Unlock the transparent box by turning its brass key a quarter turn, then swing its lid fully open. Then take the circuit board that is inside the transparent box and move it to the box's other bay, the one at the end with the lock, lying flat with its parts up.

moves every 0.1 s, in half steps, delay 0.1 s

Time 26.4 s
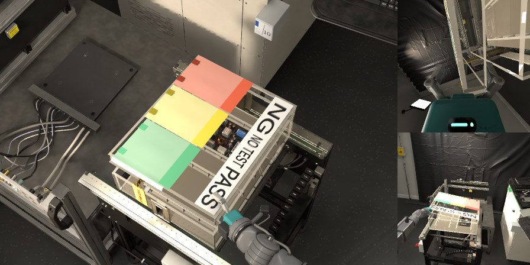C562 R503880398438525574503595470070e553868345

R513488519500484510500
R511488516500486510500
R513490519501488508500
R511490518501490508500
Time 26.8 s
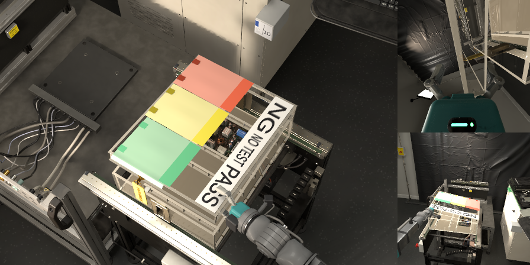C562 R505878401428521567499595470070e559868351

R513488519500490510500
R513484517502492511500
R513484517502492511500
R513484517500492512500
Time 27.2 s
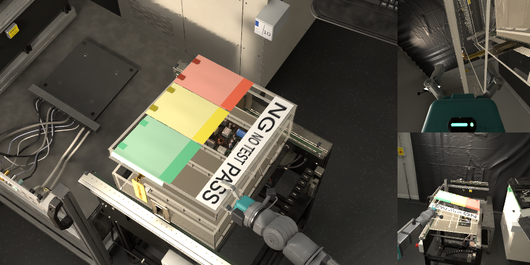C562 R507876404423516562495595470070e563868355

R515482519500494512500
R515480519502494513500
R515478519501494514500
R518476522501494514500
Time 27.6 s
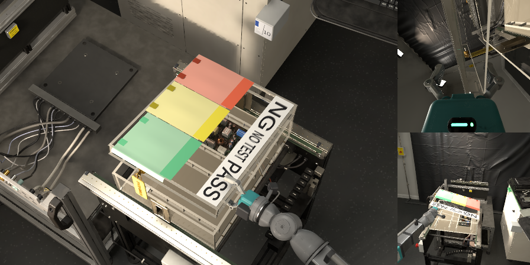C562 R509871406419507558486594468070e567868360

R518476522501494516500
R515482517502496513500
R510490512
hold
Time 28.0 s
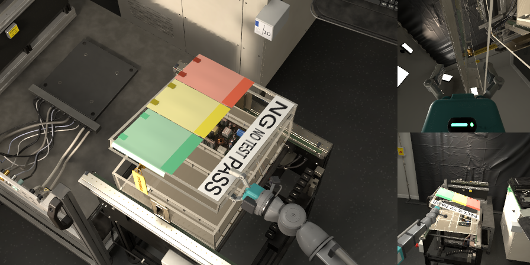C562 R511868409417501556479593468070e569868363

hold
hold
R507494505
R507482505e503484505
R505466505e503468505
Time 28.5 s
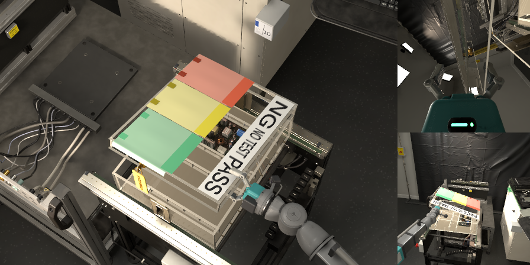C562 R511867409417500556479593469070e569867363

R504452503e501458504
R502442498e500456502
R499440496e500454500
R499444494e498456500
